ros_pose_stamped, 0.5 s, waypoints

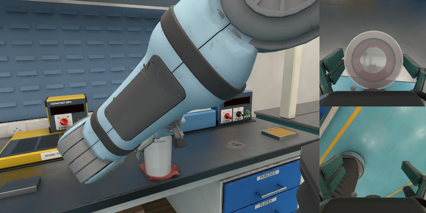R 521 -388 161, 0 0 -100, 0 -100 0, 120. L 374 472 78, 36 44 -82, 77 -64 0, 116. Camera -171 233 339, 90 37 -21, 37 -93 -4
right_pose: {position: {x: 0.5210, y: -0.3876, z: 0.1606}, orientation: {x: -1.000, y: 0.000, z: 0.000, w: 0.000}}
right_gripper: {position: 0.1199}
left_pose: {position: {x: 0.3735, y: 0.4720, z: 0.0782}, orientation: {x: -0.865, y: -0.406, z: -0.268, w: 0.126}}
left_gripper: {position: 0.1164}

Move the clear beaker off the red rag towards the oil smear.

right_pose: {position: {x: 0.5211, y: -0.3876, z: 0.1606}, orientation: {x: -1.000, y: 0.000, z: 0.000, w: 0.000}}
left_pose: {position: {x: 0.3591, y: 0.4546, z: 0.1116}, orientation: {x: -0.865, y: -0.405, z: -0.268, w: 0.126}}
left_gripper: {position: 0.1200}
